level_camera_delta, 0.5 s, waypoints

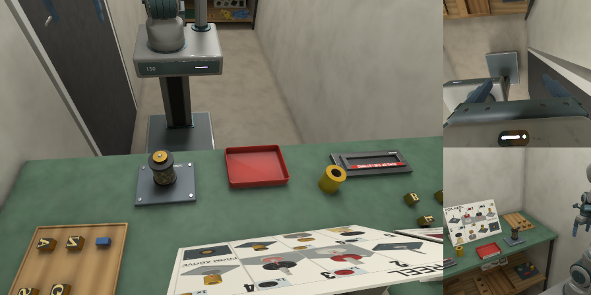R -393 314 727, 0 100 0, -99 0 -13, 110. Camera 562, 3 77 64, 100 -4 0

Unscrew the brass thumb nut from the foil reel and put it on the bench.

R516502477500500500465
